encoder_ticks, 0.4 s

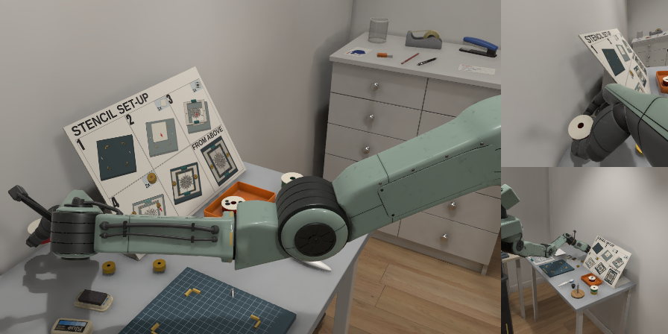R joints -11 55 38 -56 -70 137, 933 -23 92, 76 -13 -64, -16 -99 0, 31, tips 19 22 149, 20 90 150, 8 54 75, -13 51 68. Torso joints 526. Camera 422 639 658, 14 -85 -50, -99 -17 0
1926,2679,2480,1414,1249,3602,31,19,22,149,20,90,150,8,54,75,-13,51,68,526

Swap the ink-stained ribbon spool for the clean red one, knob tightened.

1926,2679,2476,1413,1251,3605,17,21,43,145,22,70,146,8,53,76,-13,51,67,562
